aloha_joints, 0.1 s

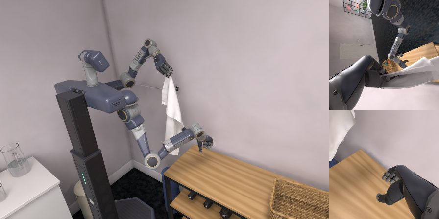R joints 84 29 -45 90 45 -81 -39, 422 -479 182, 0 -1 -100, 100 8 0, 46, tips 15 16 124, 21 77 126, 4 78 125, -12 78 122, -27 80 109. L joints -27 106 -28 38 78 -103 -92, 440 -219 647, 40 -47 -79, 85 52 12, 0, tips 16 -40 125, 22 -52 126, 3 -49 124, -12 -47 122, -28 -49 110. Torso joints 639. Camera -544 -1021 999, 68 60 -42, 63 -78 -8
[-0.463, 1.843, -0.487, 0.666, 1.360, -1.805, -1.606, 0.00, 0.016, -0.040, 0.125, 0.022, -0.052, 0.126, 0.003, -0.049, 0.124, -0.012, -0.047, 0.122, -0.028, -0.049, 0.110, 1.468, 0.511, -0.777, 1.565, 0.778, -1.408, -0.673, 0.48, 0.015, 0.016, 0.124, 0.021, 0.077, 0.126, 0.004, 0.078, 0.125, -0.012, 0.078, 0.122, -0.027, 0.080, 0.109, 0.639]

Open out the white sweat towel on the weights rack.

[-0.463, 1.843, -0.487, 0.667, 1.359, -1.805, -1.605, 0.00, 0.019, -0.073, 0.108, 0.019, -0.031, 0.117, 0.005, -0.041, 0.120, -0.012, -0.047, 0.122, -0.027, -0.050, 0.110, 1.468, 0.511, -0.777, 1.565, 0.778, -1.408, -0.673, 0.48, 0.015, 0.016, 0.124, 0.021, 0.078, 0.125, 0.004, 0.078, 0.125, -0.012, 0.079, 0.122, -0.027, 0.081, 0.109, 0.639]
